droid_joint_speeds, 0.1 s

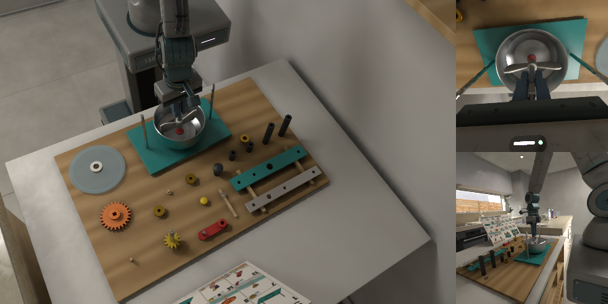R joints 9 18 -5 134 4 27 -20, 401 -82 141, 1 0 -100, 5 -100 0, 11. Torso joints 580. Base. Camera 927 -333 954, -38 33 -87, 50 86 11

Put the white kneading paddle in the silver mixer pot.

[0.01, 0.06, 0.01, 0.01, 0.01, -0.07, -0.01, 1.00, 0.000, 0.000, 0.000, 0.00]
